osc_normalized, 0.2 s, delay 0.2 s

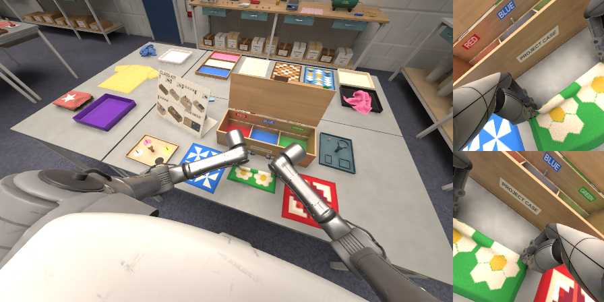R 553 -87 26, -34 -1 -94, 94 2 -34, 0, tips 19 50 132, 27 54 136, 6 51 135, -11 51 132. L 547 114 26, -34 -1 -94, -94 -3 34, 0, tips 17 -42 134, 26 -55 136, 5 -53 135, -11 -52 132. Base. Head 20 54. Camera 124 25 743, 54 20 -82, 34 -94 0

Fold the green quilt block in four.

[0.003, 0.000, 0.000, 0.000, 0.000, 0.000, 0.95, -0.040, -0.257, 0.109, 0.036, 0.187, 0.063, 0.010, 0.143, 0.038, 0.000, 0.079, 0.003, 0.007, 0.002, 0.000, 0.000, 0.000, 0.000, 0.95, -0.034, 0.254, 0.112, 0.036, -0.198, 0.069, -0.005, -0.126, 0.036, 0.000, -0.079, 0.001, 0.000, 0.000, 0.000, 0.000, 0.000]
